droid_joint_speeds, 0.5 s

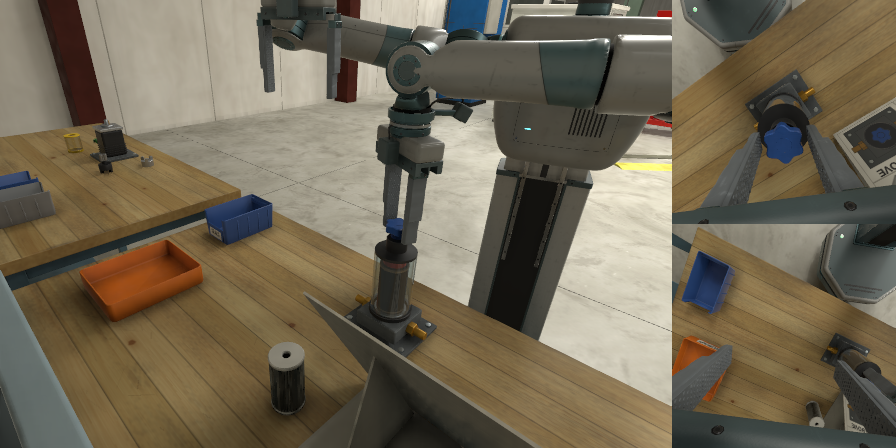R joints 132 80 -100 116 -68 115 -139, 406 -485 418, 0 0 -100, 0 100 0, 128. L joints 94 -14 -92 79 -86 88 -131, 501 -234 220, 0 0 -100, 68 73 0, 57. Torso joints 705. Base. Camera 1091 -75 536, -80 -38 -46, -44 90 2

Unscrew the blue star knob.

[0.00, 0.00, 0.00, 0.00, 0.00, 0.00, 0.00, 0.00, 0.00, 0.00, 0.00, 0.01, 0.00, 0.00, 0.00, 0.99, 0.000, 0.000, 0.000, 0.000]
